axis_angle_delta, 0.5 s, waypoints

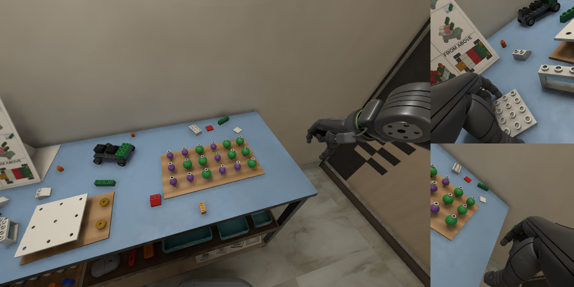R 432 -271 198, 0 -1 -100, 98 17 -1, 30, tips 13 10 105, 12 69 105, 5 36 63, -8 34 55, -18 33 50. L 289 671 11, -1 -26 -97, -100 3 0, 49, tips 13 4 103, 13 -78 104, 5 -36 62, -9 -34 55, -18 -33 50. Base. Head 0 46. Camera 132 0 523, 70 0 -72, 0 -100 0

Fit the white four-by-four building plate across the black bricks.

right position: 0.0 0.0 0.0; gripper: 3.0; thumb: 0.0 0.0 0.0; index: 0.0 0.0 0.0; middle: 0.0 0.0 0.0; ring: 0.0 0.0 -0.1; little: 0.0 0.0 0.0
left position: -0.1 -0.1 -0.6; rotation: -0.19 -0.97 -0.13 0.2; gripper: 3.6; thumb: 0.0 -1.0 -0.8; index: 0.0 0.6 -0.7; middle: 0.0 0.0 0.0; little: 0.0 0.0 0.0
base: 0.0 0.0 0.0
